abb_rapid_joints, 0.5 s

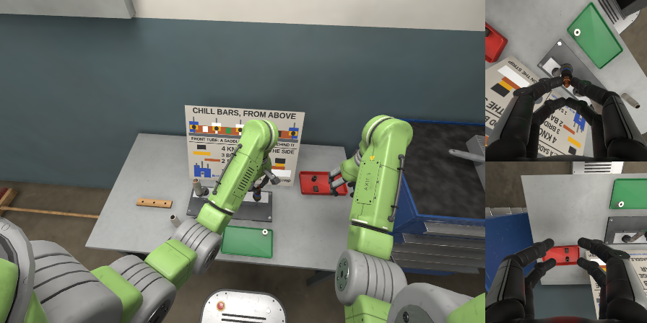R joints 13 -22 80 56 117 151 14, 463 -284 1042, 0 0 -100, -1 100 0, 35, tips 18 -26 146, 18 26 146, -18 26 146, -18 -25 146. L joints -26 12 25 78 115 154 95, 490 -6 985, 0 0 -100, -69 72 0, 9, tips 18 13 146, 18 -12 145, -18 -6 143, -18 6 143. Torso joints 831. Base. Head 5 55. Camera 105 5 1667, 57 5 -82, 9 -100 0
T_ROB_R: MoveAbsJ [12.7,-22.4,80.2,56.3,117.5,151.1,14.2], vmax, fine, tool0;
T_ROB_R: g_MoveTo 35.5;
T_ROB_R: Set_thumb [18.3,-25.5,146.0];
T_ROB_R: Set_index [18.4,26.0,146.2];
T_ROB_R: Set_middle [-18.4,25.8,146.5];
T_ROB_R: Set_ring [-18.4,-25.1,146.2];
T_ROB_L: MoveAbsJ [-26.4,11.7,25.2,78.3,114.8,154.1,94.7], vmax, fine, tool0;
T_ROB_L: g_MoveTo 8.8;
T_ROB_L: Set_thumb [17.9,12.9,145.9];
T_ROB_L: Set_index [18.4,-11.9,145.4];
T_ROB_L: Set_middle [-18.4,-6.3,142.9];
T_ROB_L: Set_ring [-18.4,6.3,142.8];
Set_torso [831.0];
Set_base [0.0,0.0,0.0];
Set_head [4.9,54.9];

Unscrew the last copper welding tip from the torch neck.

T_ROB_R: g_MoveTo 35.6;
T_ROB_R: Set_thumb [18.3,-25.6,146.0];
T_ROB_R: Set_index [18.4,25.8,145.9];
T_ROB_R: Set_middle [-18.4,25.9,146.4];
T_ROB_R: Set_ring [-18.4,-25.3,146.2];
T_ROB_L: MoveAbsJ [-26.2,12.1,21.9,82.2,112.0,157.2,113.9], vmax, fine, tool0;
T_ROB_L: g_MoveTo 0.0;
T_ROB_L: Set_thumb [17.9,3.0,141.8];
T_ROB_L: Set_index [18.4,0.8,140.1];
T_ROB_L: Set_middle [-18.4,-1.7,141.1];
T_ROB_L: Set_ring [-18.4,1.2,140.7];
Set_base [0.1,0.0,0.0];
Set_head [5.0,54.9];
